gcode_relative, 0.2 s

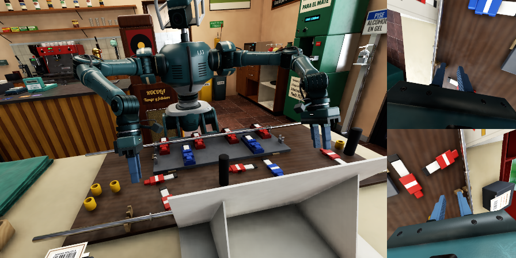R 618 -254 103, 39 0 -92, 92 -1 39, 28. L 617 354 104, 40 0 -92, -92 0 -40, 28. Base. Camera 1054 -136 438, -90 13 -43, 17 98 -7

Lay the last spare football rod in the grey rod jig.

T1 G91 G1 X45.7 Y-0.7 Z-8.7 A0.1 B-3.9 C0.1 S28.3
T2 G91 G1 X46.2 Y-0.9 Z-8.8 A0.2 B-3.6 C0.0 S28.3
